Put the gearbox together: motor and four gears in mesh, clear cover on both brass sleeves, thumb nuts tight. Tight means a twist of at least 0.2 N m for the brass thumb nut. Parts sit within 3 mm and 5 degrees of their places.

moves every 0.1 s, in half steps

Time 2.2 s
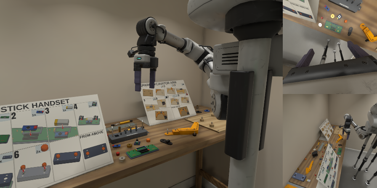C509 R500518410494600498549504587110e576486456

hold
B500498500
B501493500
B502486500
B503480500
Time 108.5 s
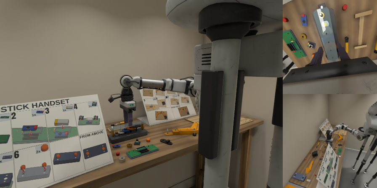C509 R476571459499600500452500588046e566524467

R461454492493476510500
R430472487492472511500
R401490481489468512500
R384500476488462514500
R378504468485460515500e397524492
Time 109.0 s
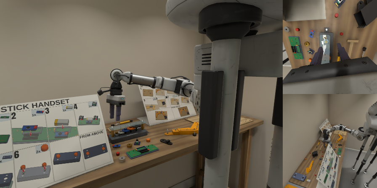C509 R455564455490599489429501571046e549524467

R378502461485462515500e392522485
R379498455486462513500e388518476
R381494451485464510500e384506467
R383496448484464509500
R385502447484462509500
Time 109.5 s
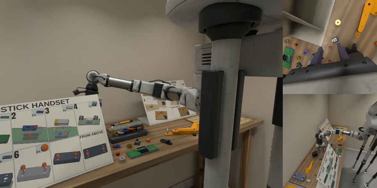C509 R423563443488595471409501542046e519528460

R398518449482460508500
R419542456480460507500
R446558469483464507500
R470560484486472504500
R488548493490480501500
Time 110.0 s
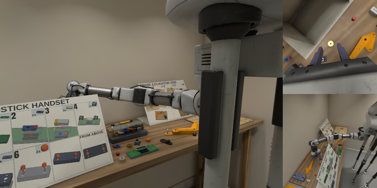C509 R404574433496588453400500509046e495532445

R497532496495488502500
R498518499497494501500
R499510502
R500506500
hold
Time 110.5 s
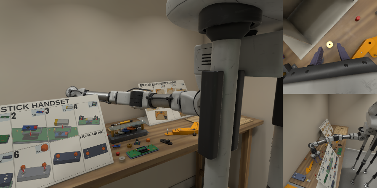C509 R404579433499586450400500503046e493534442

hold
hold
R500514491500500500494
R502528480
R503536477
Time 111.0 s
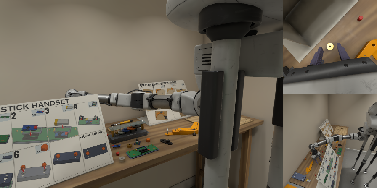C509 R404582431499586450400500503046e493536443

R502534480
R500528487
R499520493
R501512498
R500508500
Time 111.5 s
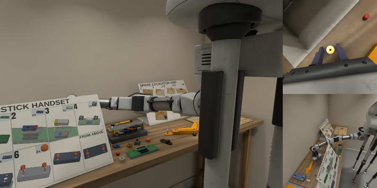C509 R404589428499586450400500503040e494540443

hold
hold
hold
R500500500500500500460
hold
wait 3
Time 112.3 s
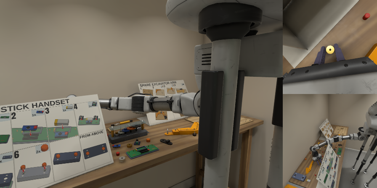C509 R404589428499586450400500503026e494540443

hold
hold
hold
R500490500
R500472500500504500500
R500450504500516500500
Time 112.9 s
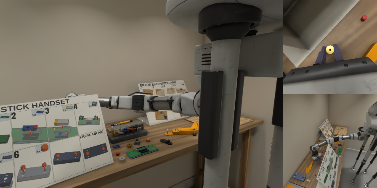C509 R404585428497587450400500506025e495539443

R503428511500534500500
R507416520500550500500
R514416528500560500500
R524426536500566500500
R534440543497568501500e583492549
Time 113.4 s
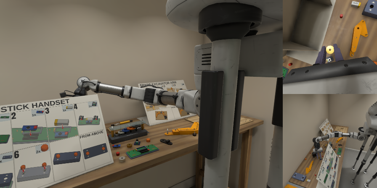C509 R408565435473587459416500554025e510533455

R543456551497566501500e590498544
R551472557498566499500e593496539
R565486565501566498500e602498535
R582496572501566498500
R589500566498566499500
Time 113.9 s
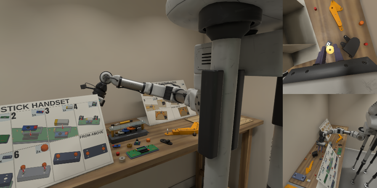C509 R426559452453587482463500593025e537533465

R587500549498566499500
R581502526501566498500
R576502502501566498500
R573504483498564499500e559490500
R574512465498562499500e542494498
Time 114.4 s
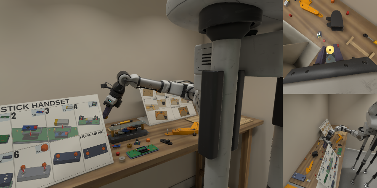C509 R447560454451586511523500597025e560530467

R560518464500554500500e526494498
R537522477500542500500e507496499
R518524492499530497500e495502502
R506518497499520497500
R503512499
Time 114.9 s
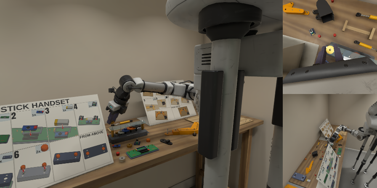C509 R454565449457587526551500586025e563530467

R500508500500504500500
R500506500
hold
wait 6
R500502500
R500506500
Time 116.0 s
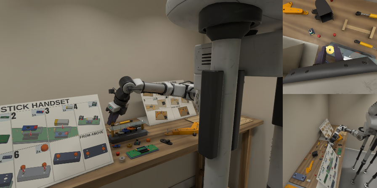C509 R455566449457587526552500585025e562531467

R500510500
R500512500
R500512500
R500512500
R500512500
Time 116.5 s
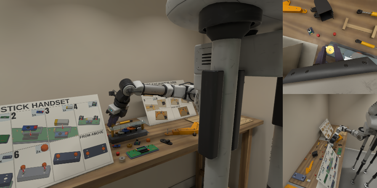C509 R455569449457587526552500585025e563532467

R500508500
hold
hold
R501506503500500500510
R501506503500500500509
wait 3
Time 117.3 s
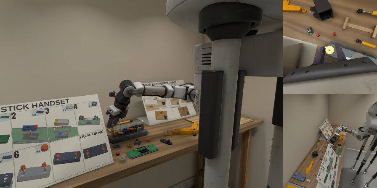C509 R455570449457586526552500585034e563533467

hold
R501498498495500493500
R500496500488500480500
R498496499483500473500
R501498498482500470500
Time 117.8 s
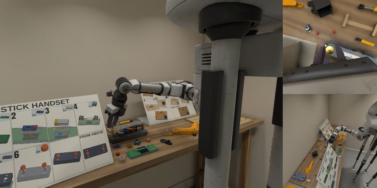C509 R455570449465591521552500585034e558530467

R505500496482500470500
R505502496482500470500
R505502496482500470500
R505502496481500472500
R505502496486500479500
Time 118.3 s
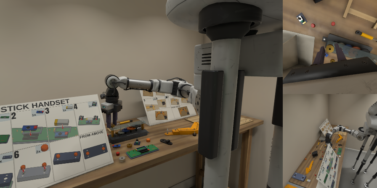C509 R456570448495600503552500585034e546525467

R503500499494500490500
hold
R500500500
hold
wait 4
R498500499499500497466
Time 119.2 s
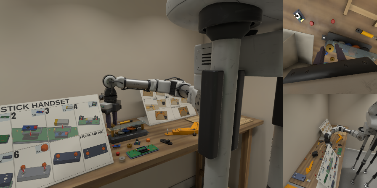C509 R456571448499600500552500585034e544525467

hold
R500500500500500500500
hold
hold
hold
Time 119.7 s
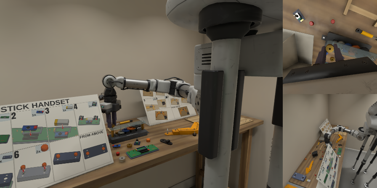C509 R456571448500600500552500585025e544525467

R500502500500522500500
R500504500500558500500
R500504500500584500500e501506503
R500504500500592500500
R501504498500594500500
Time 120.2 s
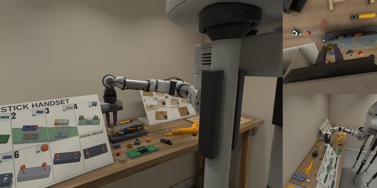C509 R456571448500600500588500547025e544525467

R501504498500594500500
R500504500500594500500
R500504500500594500500
R500504500500594500500e502508501
R498504499500594500500
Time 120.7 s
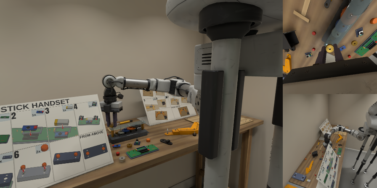C509 R456571448500600501593500463025e544524467

R498504499500596500500
R500504500499596502500
R500504500499574502500
R500504500500536500500
hold
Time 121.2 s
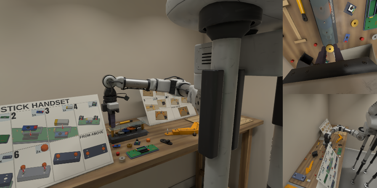C509 R456571448500600500549500413025e544524467

hold
R498504499500500500510
R498504499500500500509
hold
hold
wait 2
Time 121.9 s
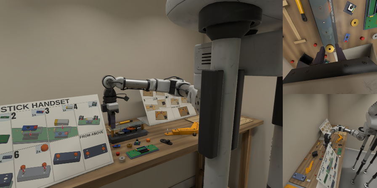C509 R456571448500600500548500412034e544524467

R502498501500494500500
R500496500500458500500
R500496500500418500500
R500496500500400500500
R500498500500398500500e502510501
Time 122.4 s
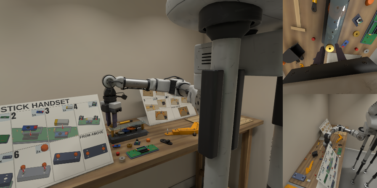C509 R456570448500600500584500446034e544523467

R500500500500396500500
R500502500500396500500
R500500500500398500500
R500500500500398500500
R500500500500396500500
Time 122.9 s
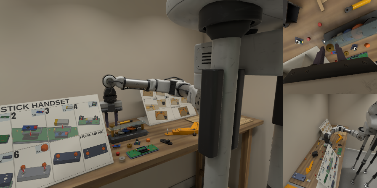C509 R456570448500600500593500538034e544524467

R500500500500396500500e502508501
R500500500500396500500
R500500500500396500500
R500500500500398500500
R500500500500398500500
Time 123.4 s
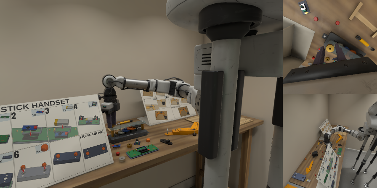C509 R456570448500600500522500598034e543525467

R500500500500396500500
R500500500500404500500
R500500500500440500500
R500500500500478500500
hold
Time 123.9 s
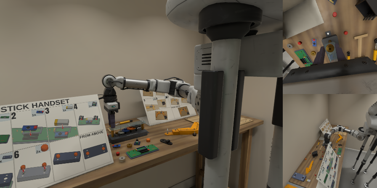C509 R456570448500600500457500591034e543525467

hold
R500500500500500500466
hold
hold
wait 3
R500500500500508500500
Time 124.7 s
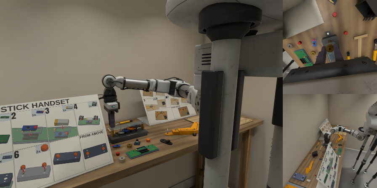C509 R456570448500600500457500590025e543525467

R500500500500544500500e504476500
R500500500500582500500
R501500498500598500500
R501500498500602500500
R501500498500604500500
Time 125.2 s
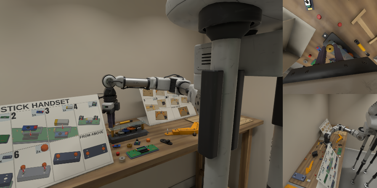C509 R456570448500600500525500597025e544521467

R501500498500604500500
R501500498500602500500
R501500498500602500500
R501500498500604500500
R499500497500604500500
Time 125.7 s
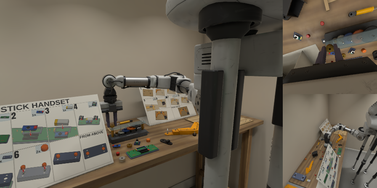C509 R456570448500600500594500535025e545518467

R499500497500602500500e498494499
R499500497500602500500
R499500497500604500500
R499500497500604500500
R499500497500602500500e500498500
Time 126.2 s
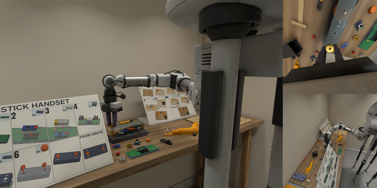C509 R456571448500600501582500443025e545515466

R499500497499596502500
R499500497499560502500
R497500496500522500500
hold
hold
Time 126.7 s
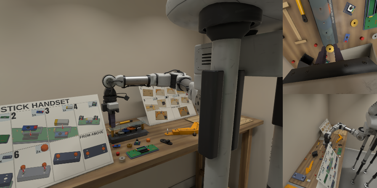C509 R456571448500600501547500412025e545514466

R498500499499498502510
R498500499499498502509
hold
hold
R500500500500492500500
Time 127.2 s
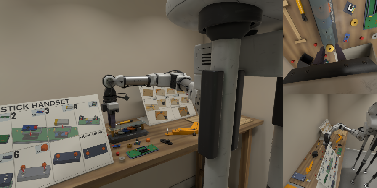C509 R456571448500600500549500413034e545515466

R500500500500458500500
R500500500500420500500
R500500500500400500500
R500500500500396500500
R500500500500396500500
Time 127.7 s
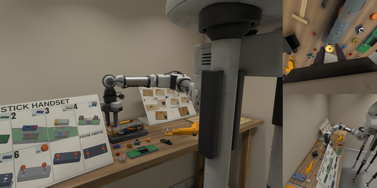C509 R456571448500600500596500472034e545516467

R500500500500398500500
R500500500500398500500
R500500500502396501500
R500500500502396501500e497516501
R500500500500398500500
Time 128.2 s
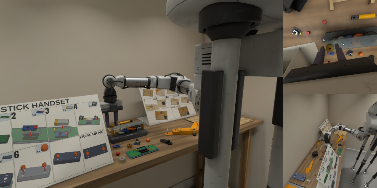C509 R456570448500600500583500555034e545519467

R498502499500398500500
R500500500500396500500
R500500500500396500500
R500500500500398500500
R500500500500398500500
